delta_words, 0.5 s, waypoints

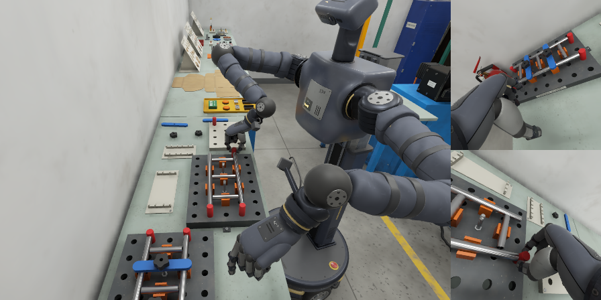R 42 575 832, -1 100 0, -97 -1 24, 7, tips 15 31 124, 16 60 125, 7 45 63, -10 42 56, -22 41 51. L 64 472 283, 0 100 0, 95 0 30, 54, tips 15 0 124, 15 -94 126, 6 -43 74, -10 -40 66, -22 -39 59. Base. Camera 1504, 1 57 82, 100 -1 0

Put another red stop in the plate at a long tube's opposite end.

R down 4 open 3t500498500i500503500r500499500l500499500 L close 1t500500500i500500500m500500499r500500500l500500499 B500500500
